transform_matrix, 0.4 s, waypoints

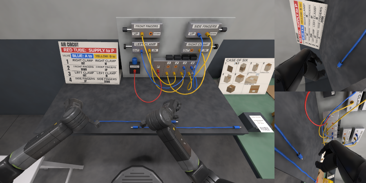R 383 -205 99, 4 -71 -71, 100 -1 6, 11, tips 15 28 124, 15 65 125, 7 44 74, -10 40 66, -21 39 60. L 387 353 99, 5 71 -70, -100 2 -5, 11, tips 15 -29 124, 15 -65 126, 6 -44 75, -10 -40 66, -21 -40 59. Base. Head 0 48. Camera 69 2 619, 67 0 -74, 0 -100 0
right matrix: 0.049 0.998 0.036 0.383 0.708 -0.009 -0.706 -0.205 -0.705 0.060 -0.707 0.099; gripper: 0.011; thumb: 0.015 0.028 0.124; index: 0.015 0.065 0.125; middle: 0.007 0.044 0.074; ring: -0.010 0.040 0.066; little: -0.021 0.039 0.060
left matrix: 0.024 -0.998 0.051 0.387 -0.706 0.020 0.708 0.353 -0.708 -0.053 -0.704 0.099; gripper: 0.011; thumb: 0.015 -0.029 0.124; index: 0.015 -0.065 0.126; middle: 0.006 -0.044 0.075; ring: -0.010 -0.040 0.066; little: -0.021 -0.040 0.059
base: 0.000 0.000 0.000
head: 0.000 0.838

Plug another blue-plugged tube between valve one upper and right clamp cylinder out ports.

right matrix: 0.037 0.998 0.044 0.381 0.705 0.005 -0.709 -0.204 -0.708 0.057 -0.703 0.011; thumb: 0.015 0.029 0.124; index: 0.015 0.065 0.126
left matrix: 0.031 -0.999 0.044 0.387 -0.705 0.009 0.709 0.355 -0.708 -0.053 -0.704 0.011
